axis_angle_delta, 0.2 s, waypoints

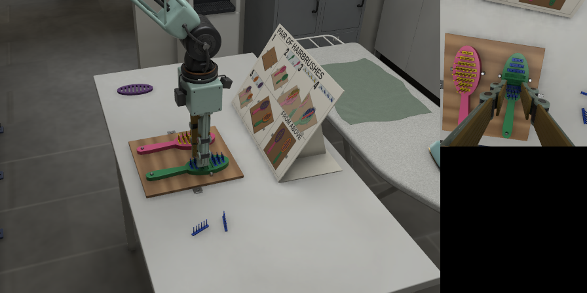R 881 1 941, -1 0 -100, 1 -100 0, 33. Base. Camera 577 -1039 1779, 26 76 -60, 95 -32 1

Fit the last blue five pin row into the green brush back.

position: 0.0 0.0 -0.9; rotation: -0.05 -1.00 -0.05 0.2; gripper: 0.0
base: 0.0 0.1 0.0
